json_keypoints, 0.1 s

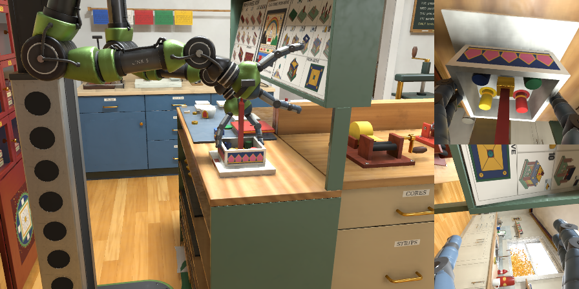R 507 -296 1161, 98 -17 5, -5 1 100, 126, tips 0 -75 146, 12 74 147, -12 74 147. L 440 -40 930, -1 -38 -92, 100 -2 0, 120, tips 0 68 146, 12 -69 147, -12 -68 147. Base. Camera 158 -1148 1277, 18 94 -30, 98 -18 1
{"right": {"points": [388.8, -275.3, 1155.6, 510.4, -296.6, 1088.5, 503.3, -295.3, 1234.4], "thumb": [0.0, -75.0, 145.5], "index": [11.5, 73.8, 146.7], "middle": [-11.5, 73.8, 146.7]}, "left": {"points": [441.0, 6.3, 1040.9, 509.5, -40.8, 929.8, 369.9, -38.4, 930.4], "thumb": [0.0, 68.0, 145.9], "index": [11.5, -69.0, 146.9], "middle": [-11.5, -68.4, 147.3]}, "base": [0.0, 0.0, 0.000]}

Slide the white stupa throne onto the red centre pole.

{"right": {"points": [388.4, -275.4, 1155.6, 510.1, -296.8, 1088.6, 502.9, -295.3, 1234.6], "thumb": [0.0, -74.8, 145.6], "index": [11.5, 73.6, 146.8], "middle": [-11.5, 73.6, 146.8]}, "left": {"points": [441.7, 6.1, 1037.9, 502.3, -41.5, 926.6, 377.1, -39.4, 928.0], "thumb": [0.0, 53.0, 148.9], "index": [11.5, -55.5, 149.9], "middle": [-11.5, -55.4, 150.3]}, "base": [-0.1, 0.1, 0.000]}
